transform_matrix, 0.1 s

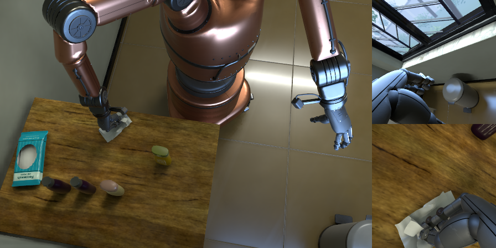R 111 -510 34, -15 54 -83, 31 -77 -56, 0, tips 13 30 104, 19 38 104, 3 36 104, -11 39 102. L 607 -63 292, 0 0 -100, -100 0 0, 81, tips 13 10 103, 18 -89 104, 3 -89 105, -11 -90 102. Camera 628 -536 1131, -30 19 -93, 58 81 -2
right matrix: 0.937 0.313 -0.153 0.111 0.345 -0.768 0.540 -0.510 0.051 -0.559 -0.828 0.034; gripper: 0.000; thumb: 0.013 0.030 0.104; index: 0.019 0.038 0.104; middle: 0.003 0.036 0.104; ring: -0.011 0.039 0.102
left matrix: 0.000 -1.000 0.000 0.607 -1.000 0.000 0.000 -0.063 0.000 0.000 -1.000 0.292; gripper: 0.081; thumb: 0.013 0.010 0.103; index: 0.018 -0.089 0.104; middle: 0.003 -0.089 0.105; ring: -0.011 -0.090 0.102

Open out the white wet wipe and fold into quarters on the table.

right matrix: 0.937 0.317 -0.147 0.111 0.346 -0.784 0.515 -0.508 0.048 -0.533 -0.845 0.033; thumb: 0.015 0.047 0.097; index: 0.016 0.028 0.099; middle: 0.004 0.033 0.103
